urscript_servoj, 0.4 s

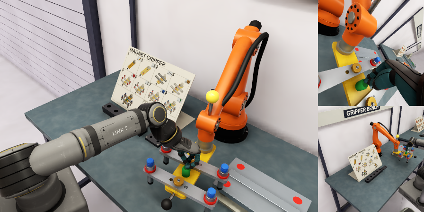R joints -81 -49 -83 109 -80 61 60, 462 -229 189, 0 0 -100, 77 -64 0, 0, tips 11 41 102, 18 38 104, 3 41 104. Torso joints 556. Base. Camera 105 -602 782, 45 67 -60, 83 -55 1
servoj([-1.4061, -0.8493, -1.4466, 1.8958, -1.3960, 1.0608, 1.0386])
rq_move(255)
set_thumb([0.011, 0.041, 0.102])
set_index([0.018, 0.038, 0.104])
set_middle([0.003, 0.041, 0.104])
set_torso([0.556])
set_base([0.000, 0.000, 0.0000])

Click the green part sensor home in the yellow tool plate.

servoj([-1.4067, -0.8517, -1.4617, 1.9098, -1.4096, 1.0455, 1.0520])
rq_move(254)
set_thumb([0.017, 0.066, 0.086])
set_index([0.015, 0.020, 0.093])
set_middle([0.004, 0.032, 0.099])
set_base([0.000, 0.000, -0.0002])
